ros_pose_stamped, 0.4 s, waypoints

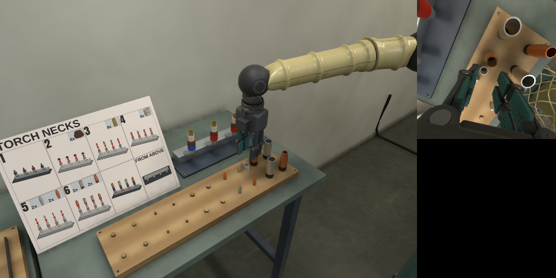R 688 -3 85, 0 0 -100, -95 -32 0, 36. Camera 108 443 643, 72 -38 -58, -48 -88 -2
pose: {position: {x: 0.6878, y: -0.0034, z: 0.0846}, orientation: {x: 0.812, y: -0.584, z: -0.001, w: 0.001}}
gripper: {position: 0.0357}

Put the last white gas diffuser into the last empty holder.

pose: {position: {x: 0.6945, y: -0.0025, z: 0.0283}, orientation: {x: 0.763, y: -0.647, z: 0.000, w: 0.000}}
